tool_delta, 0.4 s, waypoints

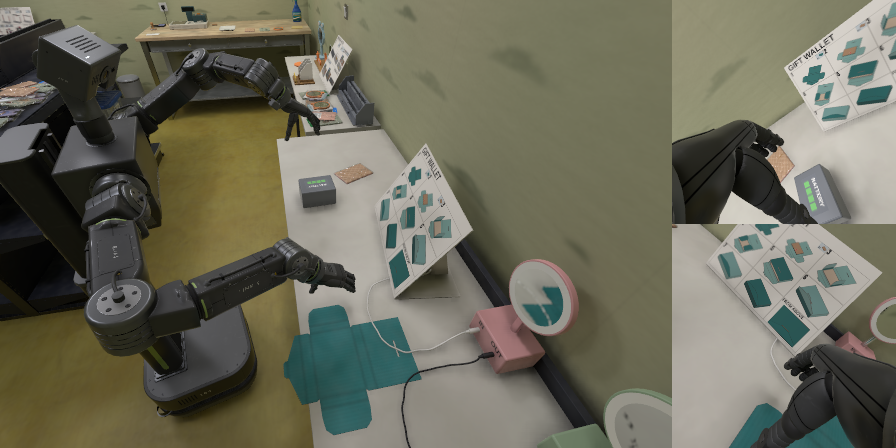R -15 663 497, -5 99 12, 96 1 29, 81, tips 13 -10 103, 18 89 104, 3 90 105, -11 90 102, -24 88 86. L -104 441 901, 0 100 0, -91 0 -41, 81, tips 13 10 103, 18 -89 104, 3 -90 105, -11 -90 102, -24 -88 86. Base. Camera 759, 0 67 74, 100 0 0

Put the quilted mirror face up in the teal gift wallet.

R355468515495486531500t500500500i500500500m500499500r500499500 L500500500500500500500
